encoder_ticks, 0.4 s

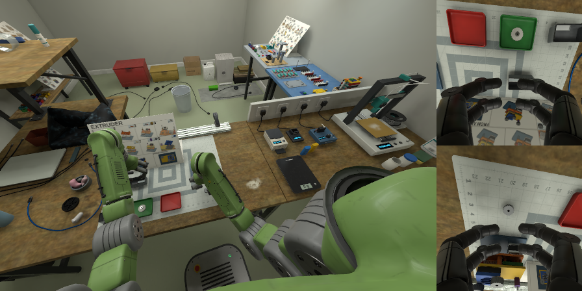R joints -24 0 10 111 120 143 50, 446 -51 75, 20 2 -98, -10 99 0, 28, tips 18 -22 131, 18 22 131, -18 22 130, -18 -21 130. L joints 6 1 59 54 117 151 20, 538 249 137, 0 0 -100, 2 100 0, 22, tips 18 19 131, 18 -19 130, -18 -19 130, -18 18 130. Torso joints 835. Base. Camera 106 -22 776, 60 -19 -78, -29 -96 0
1774,2049,2162,3315,3414,3675,2621,28,18,-22,131,18,22,131,-18,22,130,-18,-21,130,2121,2054,2719,2668,3383,3765,2277,22,18,19,131,18,-19,130,-18,-19,130,-18,18,130,835,0,0,2048

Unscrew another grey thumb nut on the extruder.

1780,1979,2458,3167,3178,3929,2459,28,18,-22,131,18,22,131,-18,22,130,-18,-22,130,2121,2055,2719,2668,3383,3765,2277,22,18,19,130,18,-19,130,-18,-19,130,-18,19,130,834,0,0,2048
